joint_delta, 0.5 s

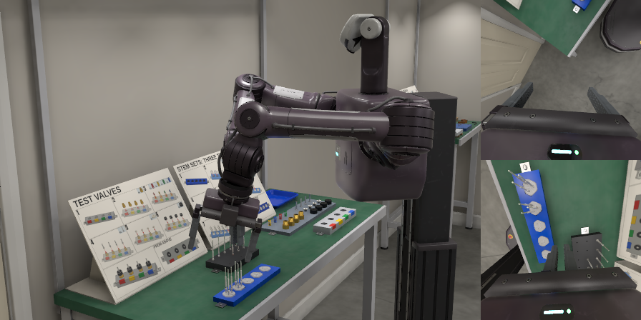R joints 106 20 -117 107 -66 8 -53, 425 -53 913, 0 0 -100, 75 -66 0, 12. L joints 143 70 -138 101 -74 18 -159, 500 384 1060, 23 -14 -96, -96 12 -25, 110. Torso joints 738. Base. Camera 571 1554 1519, -10 -97 -22, -99 10 -2

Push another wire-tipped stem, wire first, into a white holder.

R548660419569521483237500 L500500500498500501499500 B500500500
